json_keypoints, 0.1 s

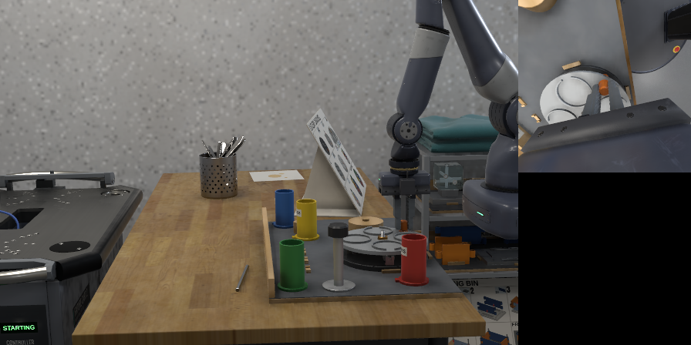R 328 4 76, 0 0 -100, -100 4 0, 17. Base. Camera 752 1704 534, -5 -98 -19, -100 6 -3
{"arm": {"points": [328.2, 4.4, 196.2, 346.2, 3.8, 76.1, 309.6, 5.1, 76.2]}, "base": [0.0, 0.0, 0.000]}

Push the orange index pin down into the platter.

{"arm": {"points": [329.0, 3.8, 192.4, 343.7, 3.6, 72.4, 314.1, 4.6, 72.4]}}
